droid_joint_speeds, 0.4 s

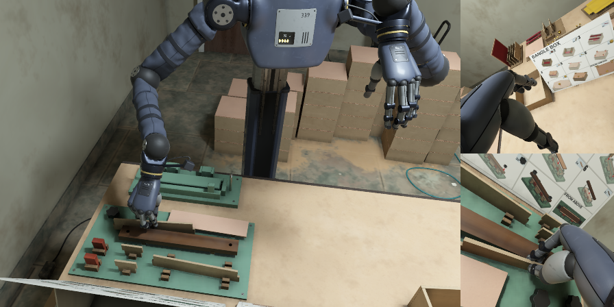R joints 0 49 -10 94 25 -55 41, 496 -465 51, 0 0 -100, 92 -40 0, 0, tips 14 37 125, 25 50 125, 7 54 125, -10 41 56, -22 41 51. L joints 78 14 -45 97 41 -115 51, 576 61 463, 0 0 -100, -100 0 0, 96, tips 15 12 123, 21 -106 124, 4 -106 125, -13 -107 122, -28 -104 102. Torso joints 792. Base. Camera 1207 -367 902, -75 13 -65, 14 99 3

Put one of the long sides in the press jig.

[0.00, 0.01, 0.00, 0.01, 0.01, -0.01, 0.00, 1.00, 0.003, 0.000, -0.002, 0.000, 0.000, 0.000, 0.000, 0.000, 0.000, -0.002, 0.004, -0.001, 0.000, 0.000, 0.000, 0.00, 0.00, 0.00, 0.00, 0.00, 0.00, 0.00, 0.00, 0.000, 0.000, 0.000, 0.000, 0.000, 0.000, 0.000, 0.000, 0.000, 0.000, 0.000, 0.000, 0.000, 0.000, 0.000, 0.000, 0.000, 0.000, 0.000]
